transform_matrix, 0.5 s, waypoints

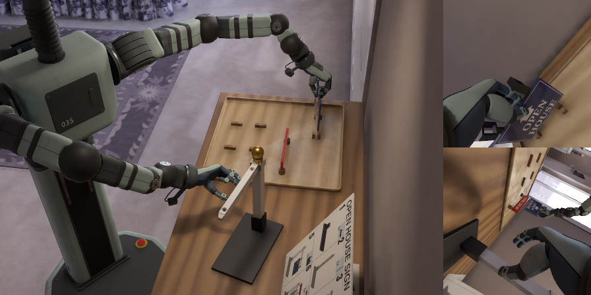R 436 251 870, 84 34 -42, -37 93 0, 51, tips 13 7 105, 20 71 105, 5 71 105, -9 34 55. L 330 731 902, 1 1 -100, -79 -61 -1, 1, tips 13 -30 104, 17 -44 105, 4 -43 106, -10 -43 101. Base. Camera 1237 -424 1918, -59 48 -65, 66 75 -5
right matrix: -0.391 -0.370 0.842 0.436 -0.153 0.929 0.337 0.251 -0.907 0.003 -0.420 0.870; gripper: 0.051; thumb: 0.013 0.007 0.105; index: 0.020 0.071 0.105; middle: 0.005 0.071 0.105; ring: -0.009 0.034 0.055
left matrix: 0.608 -0.794 0.005 0.330 -0.794 -0.608 0.006 0.731 -0.001 -0.008 -1.000 0.902; gripper: 0.001; thumb: 0.013 -0.030 0.104; index: 0.017 -0.044 0.105; middle: 0.004 -0.043 0.106; ring: -0.010 -0.043 0.101
base: 0.000 0.000 0.000

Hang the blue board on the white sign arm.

right matrix: -0.394 -0.363 0.845 0.436 -0.156 0.932 0.328 0.250 -0.906 -0.002 -0.423 0.870; index: 0.020 0.070 0.105
left matrix: 0.603 -0.798 -0.007 0.379 -0.798 -0.603 -0.002 0.647 -0.002 0.007 -1.000 0.954; gripper: 0.000; thumb: 0.014 -0.043 0.099; index: 0.017 -0.038 0.102; middle: 0.004 -0.038 0.103; ring: -0.010 -0.042 0.101
